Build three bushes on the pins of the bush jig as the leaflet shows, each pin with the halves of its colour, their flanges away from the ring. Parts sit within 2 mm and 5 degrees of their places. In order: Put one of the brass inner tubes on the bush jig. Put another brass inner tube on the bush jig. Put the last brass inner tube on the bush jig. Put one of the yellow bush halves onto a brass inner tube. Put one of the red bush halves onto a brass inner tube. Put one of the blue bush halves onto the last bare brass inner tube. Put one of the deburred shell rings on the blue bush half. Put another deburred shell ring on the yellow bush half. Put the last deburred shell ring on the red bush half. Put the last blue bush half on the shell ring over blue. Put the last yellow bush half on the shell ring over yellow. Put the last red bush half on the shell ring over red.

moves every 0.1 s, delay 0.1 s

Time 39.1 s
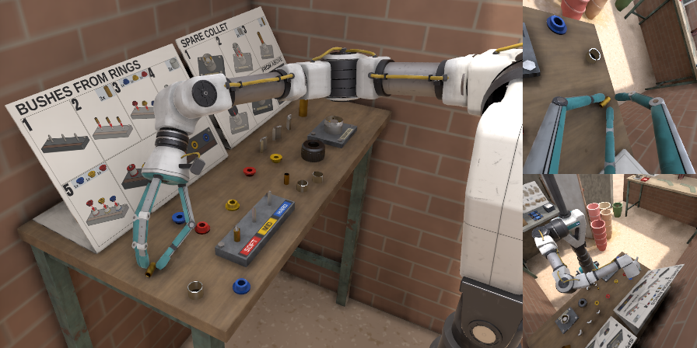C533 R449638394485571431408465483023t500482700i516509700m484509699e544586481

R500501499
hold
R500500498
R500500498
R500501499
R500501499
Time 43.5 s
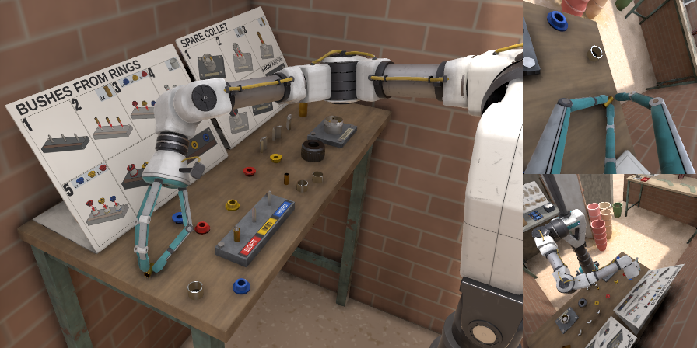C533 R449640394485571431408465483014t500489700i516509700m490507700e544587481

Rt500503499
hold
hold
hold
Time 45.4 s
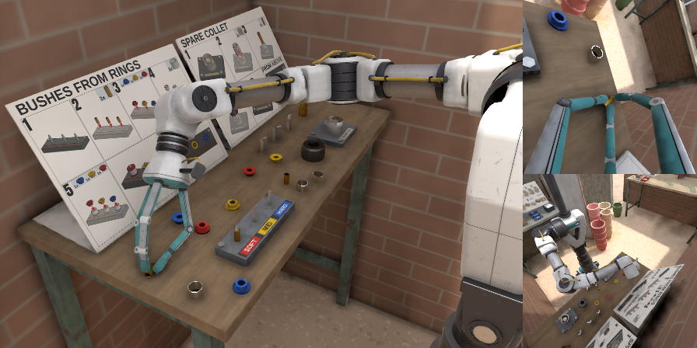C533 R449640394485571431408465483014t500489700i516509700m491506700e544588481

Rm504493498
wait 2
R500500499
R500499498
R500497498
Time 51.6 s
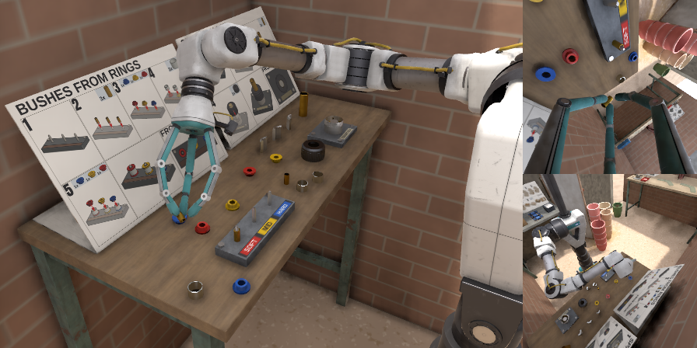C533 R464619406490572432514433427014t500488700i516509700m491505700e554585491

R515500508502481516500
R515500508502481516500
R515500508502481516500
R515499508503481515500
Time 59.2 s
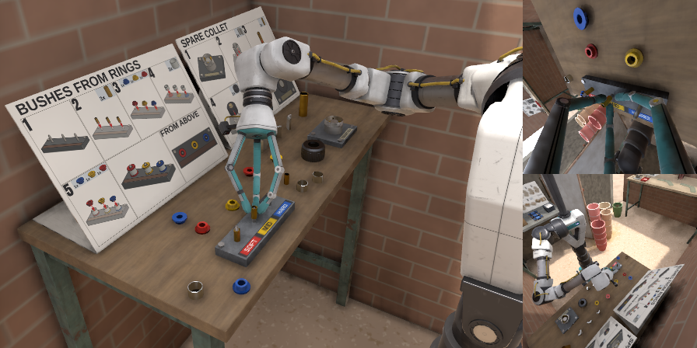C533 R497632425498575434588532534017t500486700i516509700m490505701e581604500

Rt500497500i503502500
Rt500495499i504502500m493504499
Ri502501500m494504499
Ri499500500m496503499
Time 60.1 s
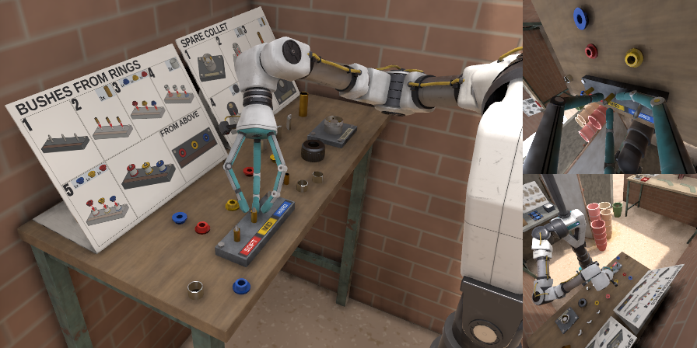C533 R497632425498575434588532534027t500480699i517510700m482510699e581604500

hold
R500497499
R500496499
R500493499
R500492498
R500490498
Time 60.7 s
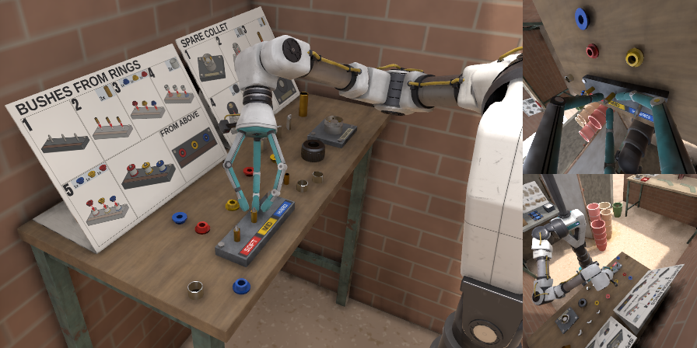C533 R497631425498575434588532534027t500480699i517510700m482510699e581603500

R500489498
R500488498
R501487498e500492503
R501485498
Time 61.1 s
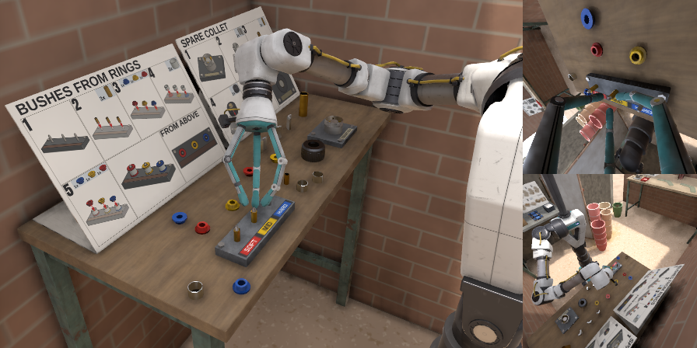C533 R496628425498575434588532534027t500480699i517510700m482510699e580602500

R501483499501501500500
R501482498502503499500
R501482499502505498500
R503482501503506498500
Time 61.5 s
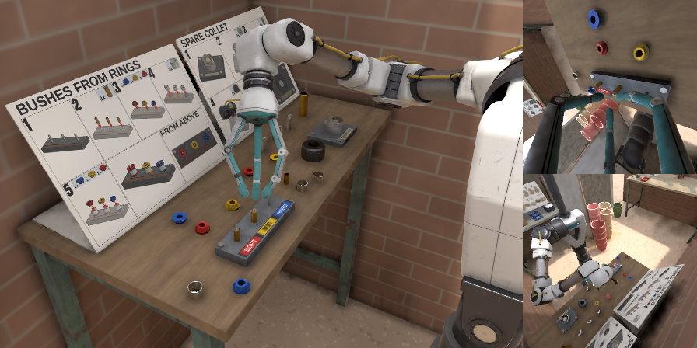C533 R497623425498575434589532534027t500480699i517510700m482510699e580599501

R504482505503508497500
R506485509504509496500
R507488513505511496500
R509493515506512495500
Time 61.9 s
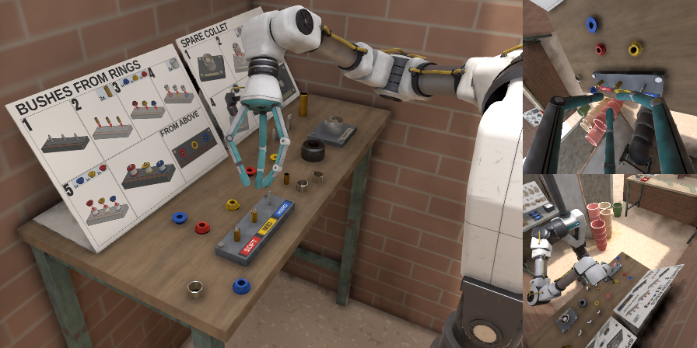C533 R498618427494578438593527526027t500480699i517510700m482510699e581595503

R510497517506514495500
R511500517507515494500
R511500518507517494500
R511500518508518493500
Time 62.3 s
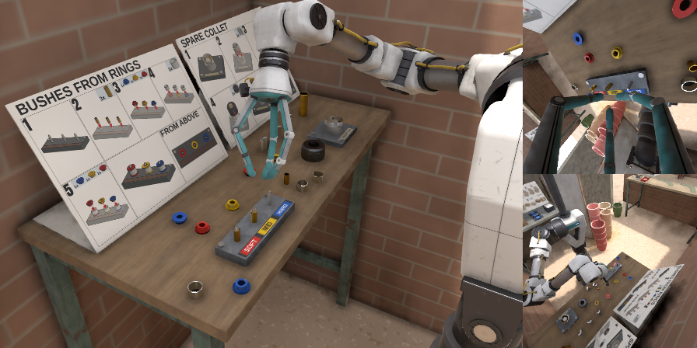C533 R501617433490583445597520512027t500480699i517510700m482510699e586592506

R511500518508518492500
R511500518509519492500
R510500519509519492500e513485507
R510500519510520492500
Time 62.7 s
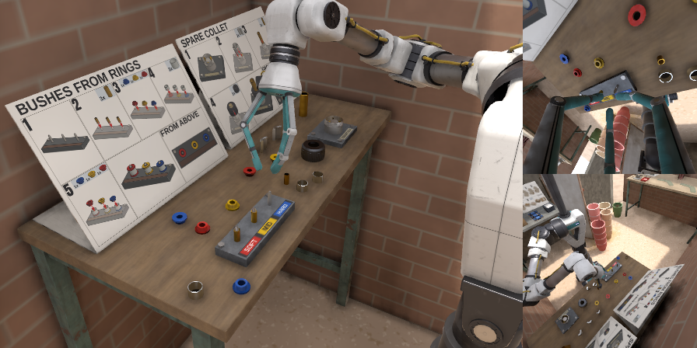C533 R504618440486588455599511492027t500480699i517510700m482510699e590588508

R510501520509520492500
R510500519509521492500
R510500519509521492500
R510500518510520492500
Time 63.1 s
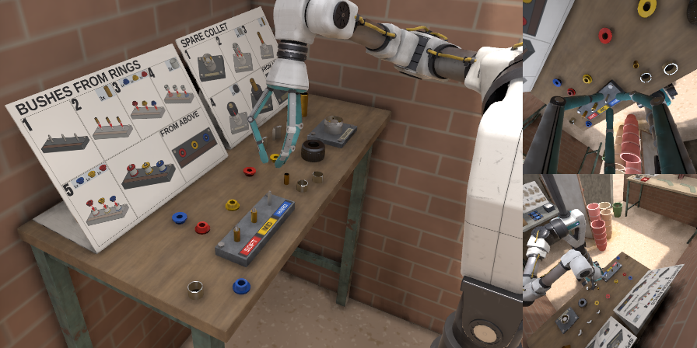C533 R507619448486594468595504470027t500480699i517510700m482510699e593584510

R510501518510520492500
R509502517509519492500
R509502517509519493500
R507503515508518493500
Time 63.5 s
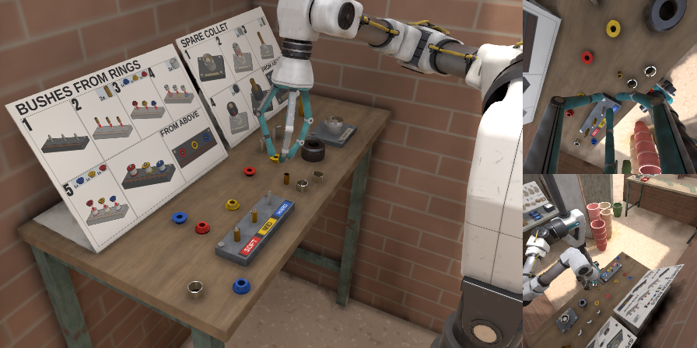C533 R510620455488597480586500449027t500480699i517510700m482510699e594580510

R506505514508517493500
R505508511507515494500e500489501
R505511508507514494500e501485502
R504513505506513495500e499488501
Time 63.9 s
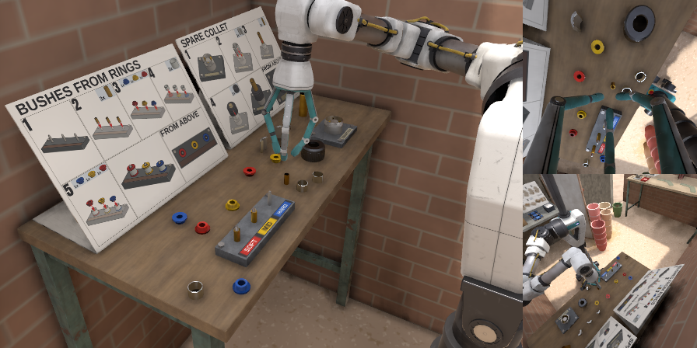C533 R512622461493599490575499434027t500480699i517510700m482510699e593578510

R502513502505512496500e497495500
R500514500504510496500
R500513499504508497500
R501513498503506497500
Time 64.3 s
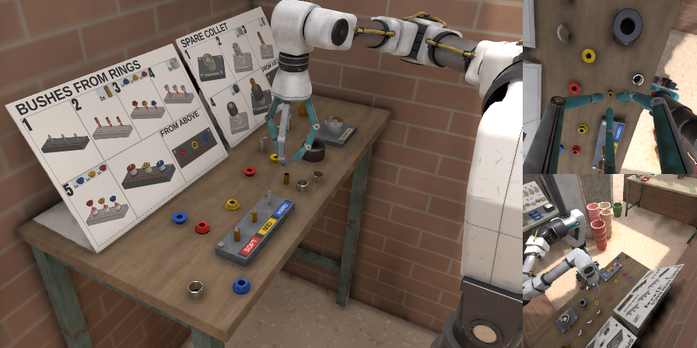C533 R513627462498600497565499424027t500480699i517510700m482510699e592575511

R501511498503505498500
R501510498
R500507498
R500506498
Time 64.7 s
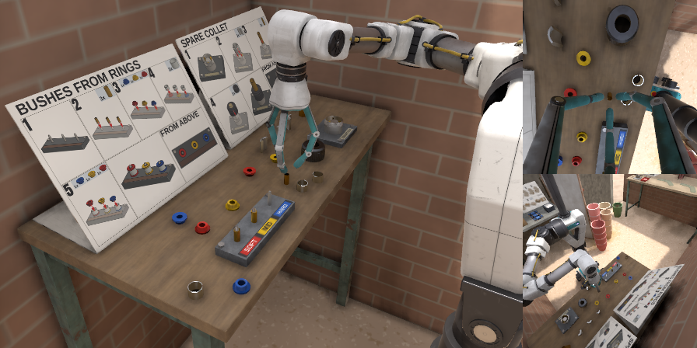C533 R514631462500600499561500421027t500480699i517510700m482510699e590576510

R500504498
R500503498
R500502498
hold
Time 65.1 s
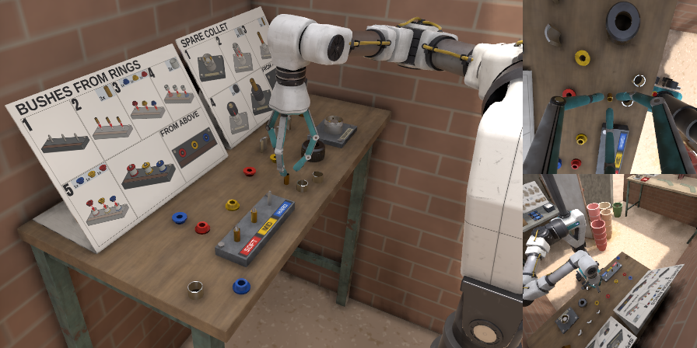C533 R513633462500600500561500421027t500480699i517510700m482510699e590578510

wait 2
R500500499
R500502499
R500505498500501500500
R500507498
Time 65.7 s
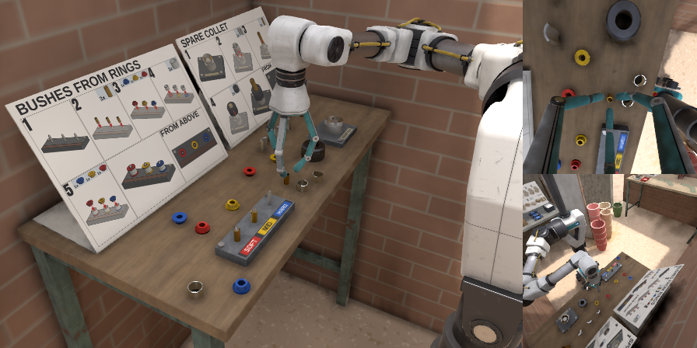C533 R513633462500600500561500421027t500480699i517510700m482510699e590578510

R500509498
R500510498
R500510498
R500509498
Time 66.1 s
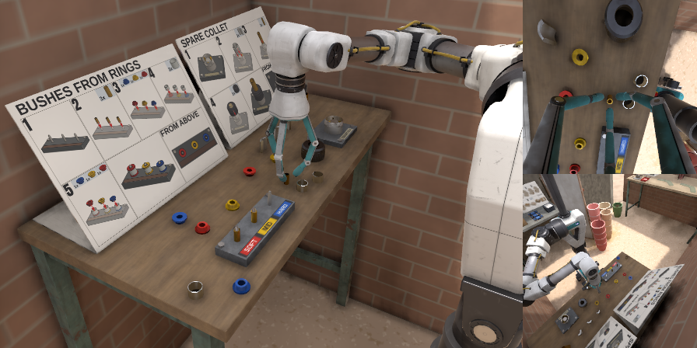C533 R513636462500600499561500421027t500480699i517510700m482510699e590580510

R500507498
R500505499
hold
hold
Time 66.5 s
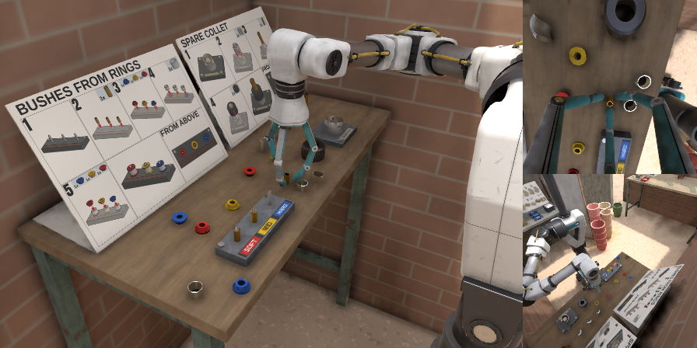C533 R513639462500600499561500421027t500480699i517510700m482510699e591581509

hold
Rt500502501i497498501m503499501
hold
Rt500502501i496498501m503498501
Rt500504500i495497499m504497500
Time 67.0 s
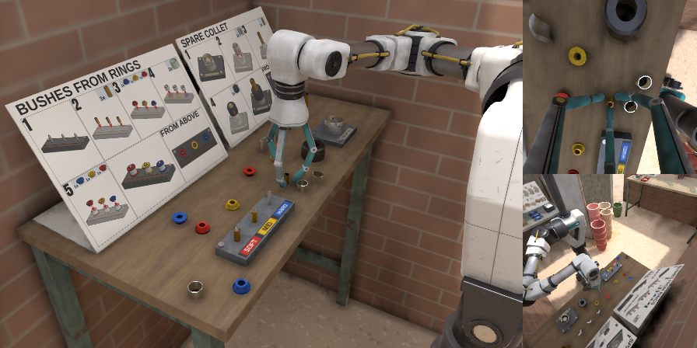C533 R513640462500600499561500421023t500481700i515509700m484509700e591581509

Rt500504500i495497499m505497500
Rt500505500i495497499m505497499
Rt500505499m504498499
Rt500505499i498499500
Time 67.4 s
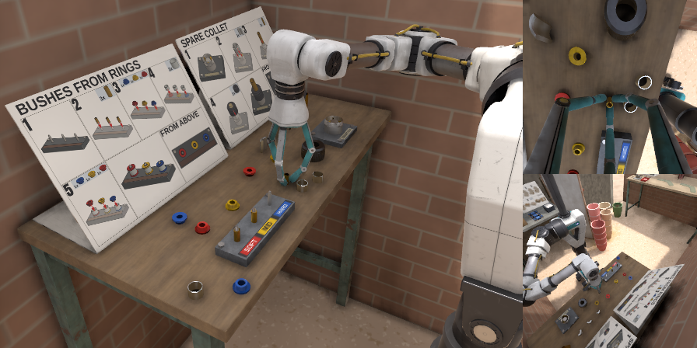C533 R513640462500600499561500421012t500486700i510505700m490506700e591581509

Rt500506499i497499499m503498499
Ri496498499m505497499
Rt500505499i494497498
Rt500506499i494496499
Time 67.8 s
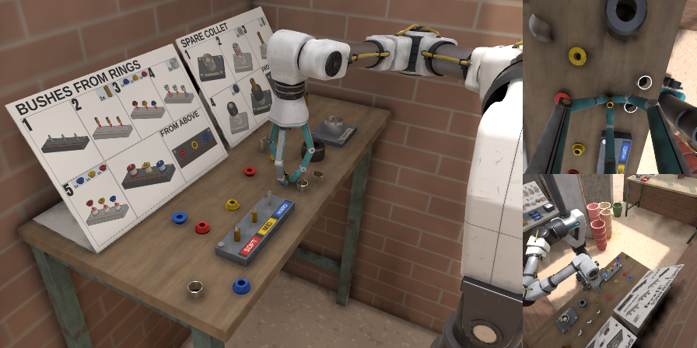C533 R513640462500600499561500421009t500490700i509506700m490506700e591581509

Rt500506498i495495498m506496498
Rt500507497m507495497
R500498498500501500500
R500497498
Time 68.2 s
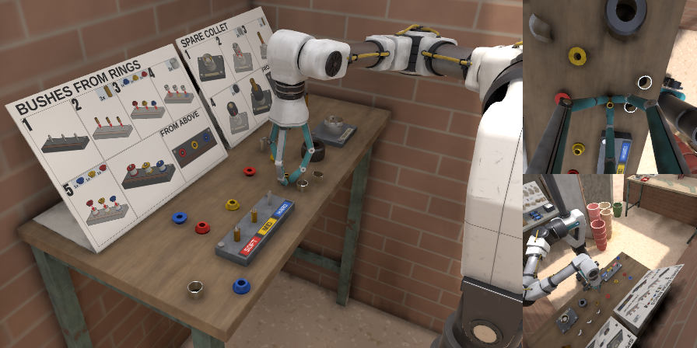C533 R513640462500600499561500421008t500491700i509505700m491506700e591581509

R500494499500503500500
R500490499500504500500
R500485499500506500500
R501481498500507500500
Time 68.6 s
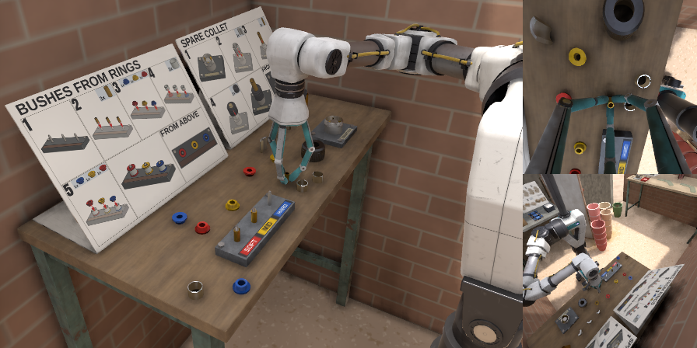C533 R513638462500600499559500419008t500491699i509505700m491506700e590581509

R500477498501509500500e499484502
R500474498501511500500e500475503
R500470497500512500500e499471502
R499469495500513500500e498474501
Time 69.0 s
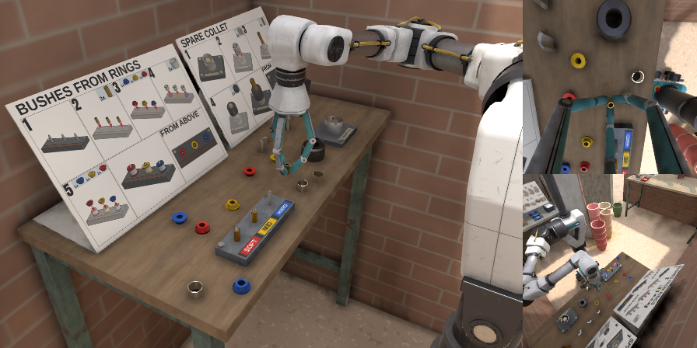C533 R513632462500600500551500414008t500491699i509505700m491506700e590576510

R497471490500514500500
R493477481500515500500
R491485472500516500500
R489493467500516499500
